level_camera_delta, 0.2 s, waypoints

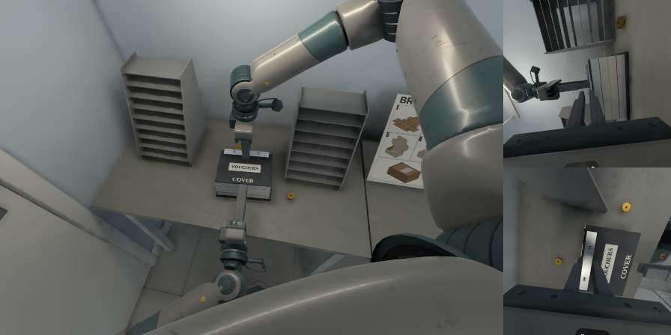R -17 603 469, 0 100 0, -10 0 -100, 21. L -26 605 326, 9 0 100, 0 100 0, 11. Base. Camera 716, 0 83 56, 100 0 0

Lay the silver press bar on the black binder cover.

R500504500500500500479 L500500500 B500500500
